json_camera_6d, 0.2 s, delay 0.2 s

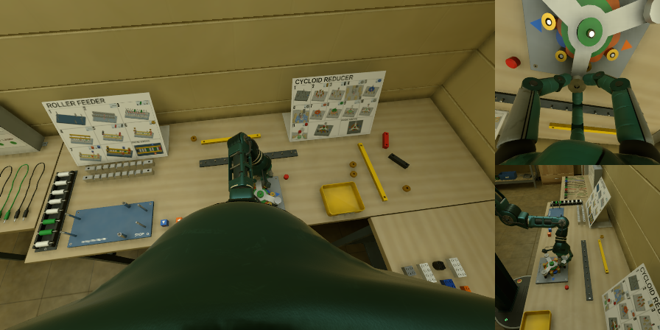R 42 51 918, 0 47 88, -98 -17 9, 22, tips 0 -20 151, 16 9 150, -16 9 151. Base. Camera 902, 0 -48 -88
{"arm": {"position": [0.042, 0.051, 0.918], "rotation": [-0.187, 0.867, -0.462, -0.982, -0.167, 0.086], "gripper": 0.022, "thumb": [0.000, -0.020, 0.151], "index": [0.016, 0.009, 0.150], "middle": [-0.016, 0.009, 0.151]}, "base": [0.000, 0.000, 0.000]}

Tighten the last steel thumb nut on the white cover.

{"arm": {"position": [0.043, 0.050, 0.917], "rotation": [-0.895, 0.389, -0.218, -0.445, -0.788, 0.424], "gripper": 0.007, "thumb": [0.000, 0.007, 0.135], "index": [-0.014, -0.010, 0.127], "middle": [0.014, -0.010, 0.128]}, "base": [0.000, 0.000, 0.000]}
